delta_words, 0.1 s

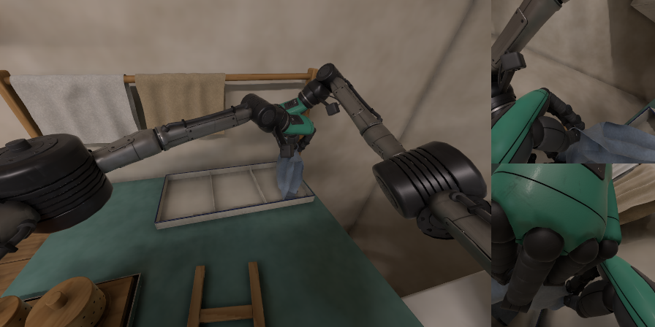R 123 251 564, -2 95 32, -100 0 -5, 0, tips 14 37 125, 24 48 125, 6 49 125, -10 42 58, -22 41 53. L 161 244 474, 17 85 50, -93 31 -22, 0, tips 13 -40 125, 25 -49 125, 6 -53 125, -10 -43 56, -22 -42 51. Base. Head -6 26. Camera 426, 1 54 84, 100 -1 0

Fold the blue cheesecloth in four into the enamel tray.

R left 10 down 12 near 2 tipaway 0t502510497i499496498m499497499l500500500 L left 13 down 16 near 2 tipnear 1 tipleft 1 open 1t504481493i497508497m499508496r500500500l501501501 B500500500
